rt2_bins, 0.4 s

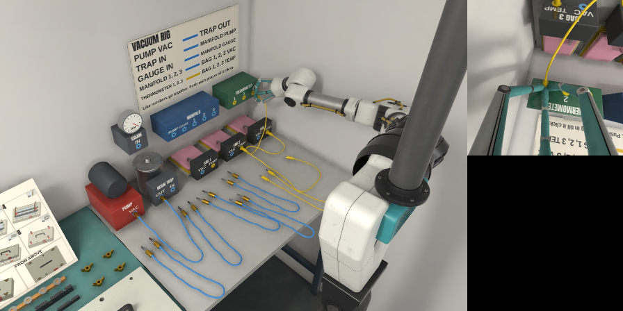R 772 -609 200, 81 -12 -57, 32 91 27, 0, tips 0 -9 198, 6 6 198, -1 1 195. Base. Camera -149 555 1101, 51 -57 -64, -74 -67 0

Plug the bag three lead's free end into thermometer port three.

0 128 128 128 128 128 128 218 128 120 130 137 133 131 119 133 130 128 128 128
